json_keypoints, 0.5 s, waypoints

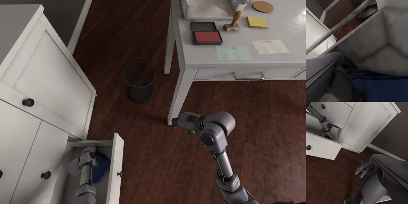R 355 -223 487, 0 0 -100, 76 64 0, 60, tips 15 9 125, 24 84 125, 5 84 125, -11 40 66, -27 37 60. L 457 309 137, -17 4 -98, -96 24 17, 41, tips 15 -19 124, 23 -74 125, 5 -75 125, -11 -40 66, -27 -38 59. Base. Head -20 62. Camera 220 -22 1145, 44 -16 -88, -34 -94 0
{"right": {"points": [355.4, -222.5, 607.1, 324.4, -248.5, 487.2, 385.7, -196.7, 487.0], "thumb": [15.5, 8.9, 124.5], "index": [23.9, 84.1, 125.4], "middle": [5.0, 84.2, 125.2], "ring": [-11.3, 39.8, 66.3], "little": [-27.0, 37.3, 59.9]}, "left": {"points": [477.4, 303.7, 255.3, 428.4, 316.2, 142.4, 486.3, 301.7, 131.9], "thumb": [15.4, -18.9, 124.2], "index": [22.9, -74.2, 125.2], "middle": [5.0, -74.6, 125.2], "ring": [-11.3, -40.3, 66.2], "little": [-27.1, -37.8, 59.4]}, "base": [0.0, 0.0, 0.000], "head": [-0.348, 1.083]}

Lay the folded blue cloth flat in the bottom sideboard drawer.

{"right": {"points": [355.7, -222.8, 607.2, 324.6, -248.7, 487.3, 385.9, -197.0, 487.1], "thumb": [15.6, 8.9, 124.5], "index": [23.8, 84.7, 125.4], "middle": [5.0, 85.0, 124.4], "ring": [-11.3, 39.6, 66.6], "little": [-27.0, 37.3, 60.2]}, "left": {"points": [470.4, 305.4, 310.3, 430.2, 316.1, 193.7, 488.9, 301.4, 188.0], "thumb": [15.3, -18.7, 124.3], "index": [23.0, -74.2, 125.1], "middle": [5.0, -75.4, 125.1], "ring": [-11.5, -40.4, 65.9], "little": [-27.3, -37.3, 59.2]}, "base": [0.0, -0.2, 0.000], "head": [-0.350, 1.082]}
